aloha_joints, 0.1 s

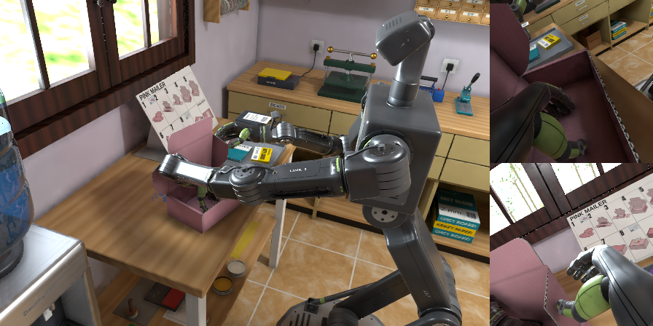R joints 11 31 -24 119 -3 -35 102, 537 -123 996, 59 74 -33, 81 -53 24, 41, tips 16 18 125, 21 74 125, 4 74 125, -13 75 122, -27 76 109. L joints 70 5 -79 29 -66 83 102, 520 27 840, -27 0 -96, 17 98 -5, 52, tips 15 -14 124, 21 -79 125, 3 -83 126, -12 -79 122, -27 -82 109. Torso joints 438. Base. Camera 141 1022 1644, 22 -83 -52, -96 -29 5
[1.218, 0.084, -1.371, 0.508, -1.148, 1.450, 1.777, 0.54, 0.015, -0.014, 0.124, 0.021, -0.079, 0.125, 0.003, -0.083, 0.126, -0.012, -0.079, 0.122, -0.027, -0.082, 0.109, 0.191, 0.538, -0.425, 2.068, -0.049, -0.618, 1.776, 0.43, 0.016, 0.018, 0.125, 0.021, 0.074, 0.125, 0.004, 0.074, 0.125, -0.013, 0.075, 0.122, -0.027, 0.076, 0.109, 0.438, 0.000, 0.000, 0.000]

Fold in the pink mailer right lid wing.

[1.210, 0.044, -1.388, 0.437, -1.163, 1.460, 1.762, 0.57, 0.014, -0.014, 0.124, 0.021, -0.079, 0.125, 0.003, -0.088, 0.127, -0.016, -0.088, 0.124, -0.027, -0.083, 0.109, 0.245, 0.560, -0.468, 2.041, -0.001, -0.625, 1.804, 0.46, 0.016, 0.015, 0.125, 0.021, 0.074, 0.125, 0.004, 0.074, 0.125, -0.013, 0.075, 0.122, -0.027, 0.076, 0.109, 0.438, 0.000, 0.000, 0.000]
